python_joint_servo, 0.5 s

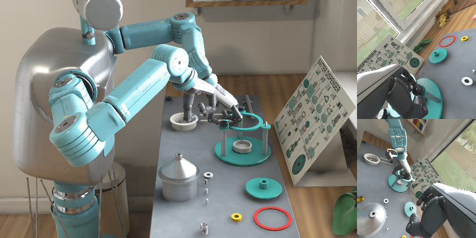R joints 121 78 -79 120 105 -76 5, 450 -291 273, 0 0 -100, 77 64 0, 13, tips 17 27 106, 17 67 108, 6 43 74. L joints 112 11 -98 100 61 -71 76, 529 -54 128, -1 0 -100, -94 35 1, 17, tips 17 -24 107, 17 -70 108, 7 -43 74. Torso joints 199. Base. Camera 437 -1474 865, -3 89 -45, 100 2 -3
right.servo_j([2.120, 1.369, -1.372, 2.088, 1.839, -1.333, 0.093])
right.gripper.move(0.013)
right.move_thumb(0.017, 0.027, 0.106)
right.move_index(0.017, 0.067, 0.108)
right.move_middle(0.006, 0.043, 0.074)
left.servo_j([1.947, 0.200, -1.706, 1.754, 1.072, -1.233, 1.330])
left.gripper.move(0.017)
left.move_thumb(0.017, -0.024, 0.107)
left.move_index(0.017, -0.070, 0.108)
left.move_middle(0.007, -0.043, 0.074)
torso.move(0.199)
base.move(0.000, 0.000, 0.000)

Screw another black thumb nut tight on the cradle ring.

right.servo_j([2.120, 1.370, -1.372, 2.089, 1.839, -1.332, 0.092])
right.move_middle(0.006, 0.044, 0.074)
left.servo_j([1.879, -0.167, -1.633, 1.349, 1.146, -1.913, 2.180])
left.gripper.move(0.010)
left.move_thumb(0.017, -0.029, 0.107)
left.move_index(0.017, -0.065, 0.108)
